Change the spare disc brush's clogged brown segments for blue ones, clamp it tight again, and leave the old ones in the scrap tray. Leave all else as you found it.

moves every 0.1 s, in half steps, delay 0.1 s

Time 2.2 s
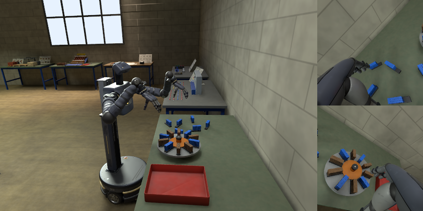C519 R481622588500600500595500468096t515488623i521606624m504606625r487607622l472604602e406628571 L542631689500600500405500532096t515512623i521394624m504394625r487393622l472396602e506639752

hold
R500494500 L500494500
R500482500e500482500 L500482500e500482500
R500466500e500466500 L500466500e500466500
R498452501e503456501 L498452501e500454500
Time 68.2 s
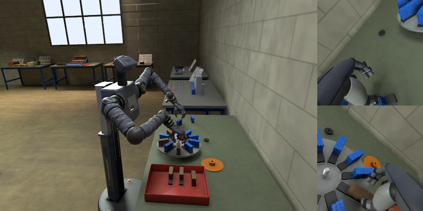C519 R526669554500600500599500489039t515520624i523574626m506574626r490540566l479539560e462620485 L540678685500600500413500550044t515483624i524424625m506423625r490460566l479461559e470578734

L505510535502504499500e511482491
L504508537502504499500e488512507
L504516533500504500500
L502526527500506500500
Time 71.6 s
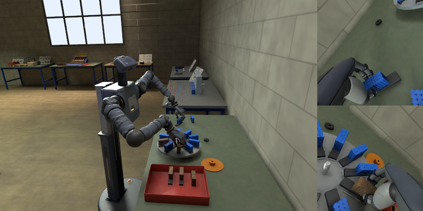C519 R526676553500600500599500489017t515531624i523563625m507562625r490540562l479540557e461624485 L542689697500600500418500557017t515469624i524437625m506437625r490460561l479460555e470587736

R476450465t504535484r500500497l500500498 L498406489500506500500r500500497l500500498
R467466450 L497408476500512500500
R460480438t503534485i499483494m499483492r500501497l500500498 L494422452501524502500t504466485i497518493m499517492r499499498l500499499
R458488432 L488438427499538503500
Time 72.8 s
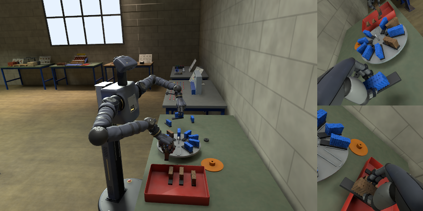C519 R503667517500600500599500489017t514530624i524562625m506562625r490543556l478541551e417610468 L536659653500600501485500599017t515469624i524438625m506437625r490458556l478459551e481602734

R464522442 L486498389498558501500
R466528448 L486498386500558500500t504466485i497518493m499516493r500499500
R471532457 L485500387500560500500e596566389
R477538463 L485500387500560500500t504467486
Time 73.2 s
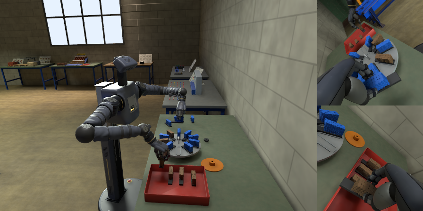C519 R496671505500600500599500489017t514530624i524562625m506562625r490543556l478541551e402606469 L534658630500600500527500596017t515469624i524438625m506437625r490457556l478459551e502625717

R485544476 L485500387500558500500
R490546487 L485500387500558500500
R496546498 L485500387500560500500
R497546499 L485502387498560501500t504468486i497517493m500515493
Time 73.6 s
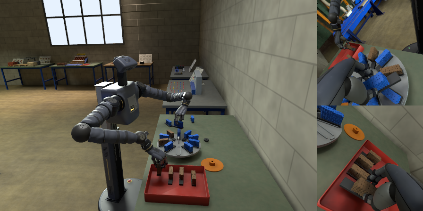C519 R492681500500600500599500489017t514530624i524562625m506562625r490543556l478541551e399606469 L531659606500600500566500575017t515469624i524438625m505437625r490457556l478459551e520633690

R498546501 L485502387497558499500
R498544501 L486502389499558498500
R498536501 L485502392499556498500e514468355
R500524500 L486506393500556500500e507446362
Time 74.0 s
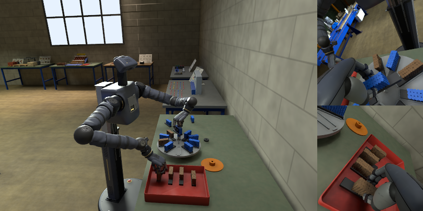C519 R492690500500600500599500489017t514530624i524562625m506562625r490543556l478541551e402609469 L528659582500600500592500540017t515470624i524438625m506437625r490457556l478459551e527633659

R500512500 L489514401500552500500e499432372
L491524412499546498500e487436379
L492538430499536498500e473464399
L495552449499526498500e471480419
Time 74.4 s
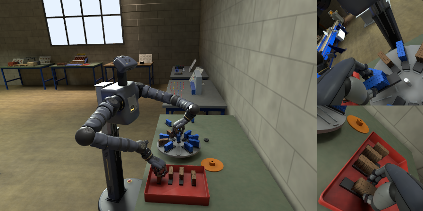C519 R492694500500600500599500489017t514530624i524562625m506562625r490543556l478541551e403611469 L525663561499600501600501502017t515470624i524438625m506437625r490457556l478459551e527620631

L499556472499514498500e480492452
L503550489497506499500e489500479
L502530499e498502492
L501510502
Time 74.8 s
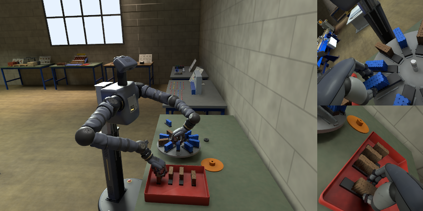C519 R492694500500600500599500489017t514530624i524562625m506562625r490543556l478541551e403611469 L525674553500600500599500489017t515470624i524438625m506437625r490457556l478459551e522618619

hold
hold
hold
hold
Rt502515496i499493498m500492497 L503508498503496501500
